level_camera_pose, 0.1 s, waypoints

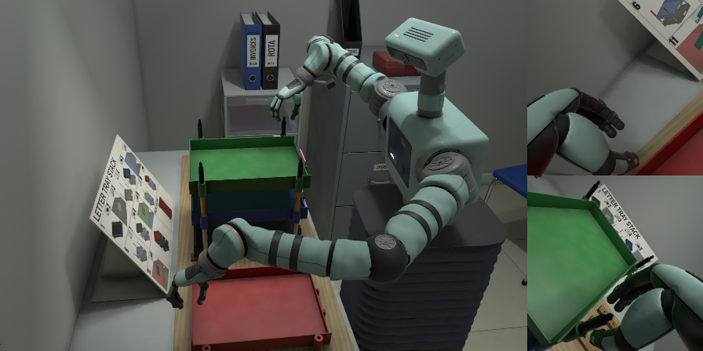R 79 557 1228, -6 100 0, -95 -6 -32, 34, tips 12 16 105, 17 63 105, 3 62 106. L -143 761 695, -1 100 0, 99 1 13, 29, tips 12 -18 104, 18 -60 105, 4 -60 105. Base. Camera 888, 1 53 85, 100 -3 0
R520639557494600500405494468034t500500500i500500500m500500500 L464690424499600500599501513029t500500500i500500500m500500500 B500500500

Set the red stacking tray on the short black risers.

R519634557495600500405495468034i501500500 L464686424500600500599500513029i500499500 B500501500
